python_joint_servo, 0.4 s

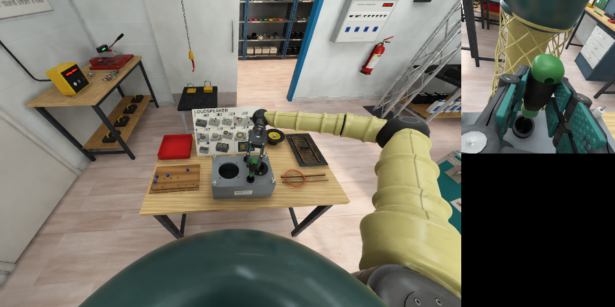R joints 87 47 78 103 -32 -98 -108, 539 -144 244, -87 29 -41, 32 95 0, 32. Torso joints 751. Base. Head -5 48. Camera 129 -8 778, 67 -6 -74, -9 -100 0
arm.servo_j([1.526, 0.820, 1.355, 1.790, -0.561, -1.710, -1.892])
arm.gripper.move(0.032)
torso.move(0.751)
base.move(0.000, 0.000, 0.000)
head.move(-0.087, 0.838)

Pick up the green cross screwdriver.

arm.servo_j([1.495, 0.807, 1.328, 1.768, -0.598, -1.686, -1.933])
arm.gripper.move(0.000)
head.move(-0.086, 0.838)
